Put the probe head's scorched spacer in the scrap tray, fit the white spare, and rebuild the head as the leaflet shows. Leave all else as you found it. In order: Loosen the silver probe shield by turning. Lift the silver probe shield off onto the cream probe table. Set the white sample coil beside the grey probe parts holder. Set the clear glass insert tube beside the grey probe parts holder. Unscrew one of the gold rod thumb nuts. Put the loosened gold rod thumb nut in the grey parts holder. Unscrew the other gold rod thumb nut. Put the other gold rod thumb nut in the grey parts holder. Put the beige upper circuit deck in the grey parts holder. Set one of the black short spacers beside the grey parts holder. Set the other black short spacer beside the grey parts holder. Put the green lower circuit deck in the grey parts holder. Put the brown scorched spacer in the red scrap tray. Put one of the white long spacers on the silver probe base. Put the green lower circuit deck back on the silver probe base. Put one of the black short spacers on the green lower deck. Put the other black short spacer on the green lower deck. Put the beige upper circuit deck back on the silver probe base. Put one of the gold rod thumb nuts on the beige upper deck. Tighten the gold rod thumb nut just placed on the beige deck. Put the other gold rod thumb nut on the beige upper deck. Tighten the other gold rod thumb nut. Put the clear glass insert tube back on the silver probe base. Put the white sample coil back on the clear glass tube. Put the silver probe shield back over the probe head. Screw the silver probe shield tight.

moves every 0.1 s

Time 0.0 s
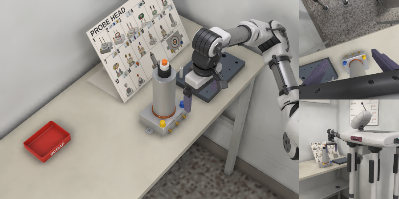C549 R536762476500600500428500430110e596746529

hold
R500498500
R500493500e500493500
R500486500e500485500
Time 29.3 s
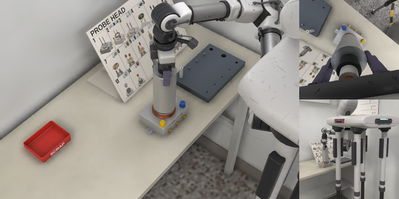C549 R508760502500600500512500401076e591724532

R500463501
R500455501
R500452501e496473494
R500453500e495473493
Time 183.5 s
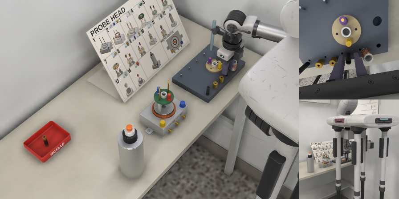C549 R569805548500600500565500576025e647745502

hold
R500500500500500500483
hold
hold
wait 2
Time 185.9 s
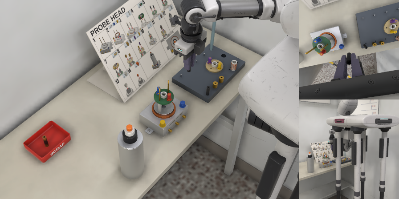C549 R527765514500600500565500576011e616718524

R459492465
R460497465
R462503468
R472509477
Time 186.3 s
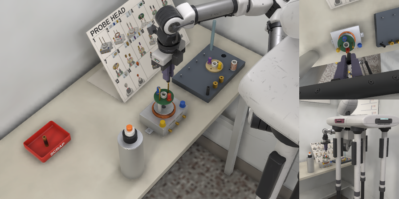C549 R511764501501600500565500576011e595711529

R483511486
R493508494
hold
hold
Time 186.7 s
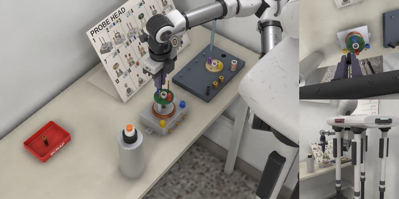C549 R505767496500600500565500576011e589712530

hold
R499499501
R499499503
R499500503
R499503502
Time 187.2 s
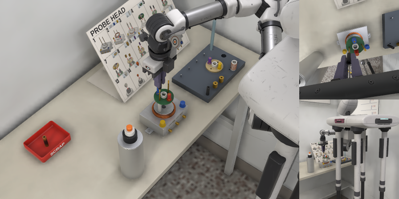C549 R504767497500600500564500576011e589712530

R500504501
R500504500
R500504500e499505501
R500503501
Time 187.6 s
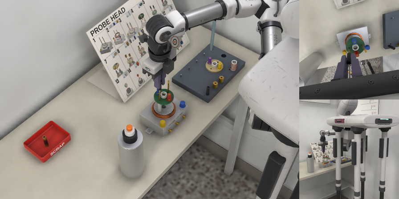C549 R504769497500600500565500576011e589713530

R500502501
hold
R500501501501500500500
hold
hold
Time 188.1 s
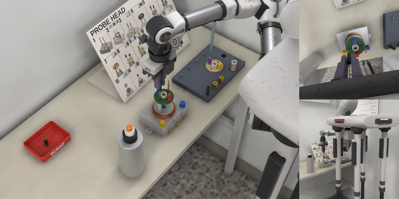C549 R504769497500600500564500576011e589714530

R501509500
R501518500
R501525500
R501526500
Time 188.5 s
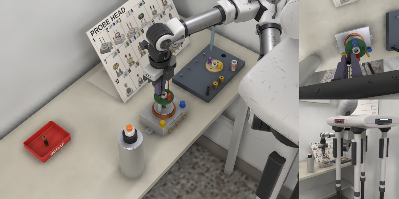C549 R505777497500600500564500576011e588716531

R501520499
R500513499
R500507500
R500503500500500500514
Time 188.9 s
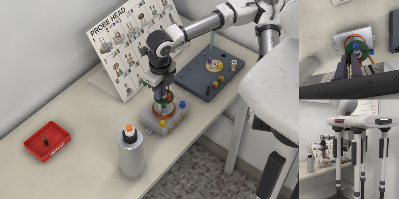C549 R505782497500600500564500576011e588719532

R500501500
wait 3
R500500500
hold
hold
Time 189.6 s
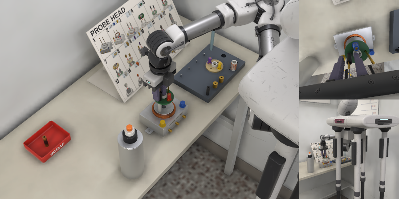C549 R505782497500600500565500576025e588719532

R501490499
R501479499
R500469500
R502465502
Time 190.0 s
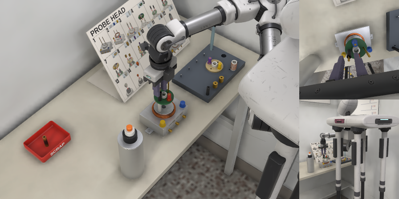C549 R505774497500600500564500576025e589715531

R511471508
R523481515
R534493522e541509495
R540502527
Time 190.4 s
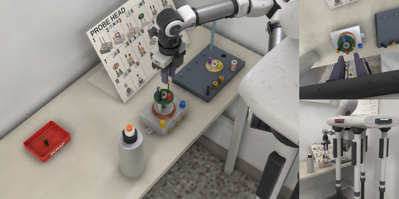C549 R514766502500600500564500576025e600714528

R542510527
R542515525
R541520524
R539524524
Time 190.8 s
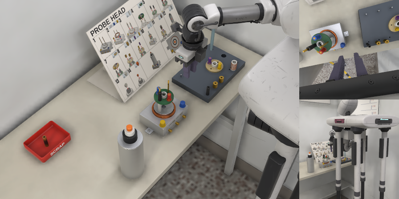C549 R532772513500600500565500576025e622722522

R536529523
R533533522
R528540517
R521543512
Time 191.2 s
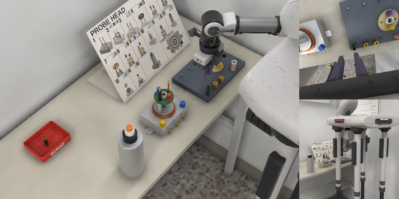C549 R546786521500600500565500576025e636732513

R512537506
R505526503
R501514501
Re499506501
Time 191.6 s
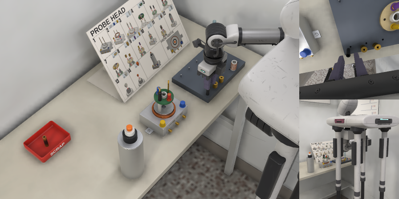C549 R550798523500600500565500576025e639738511

hold
hold
R499507500
R499514501
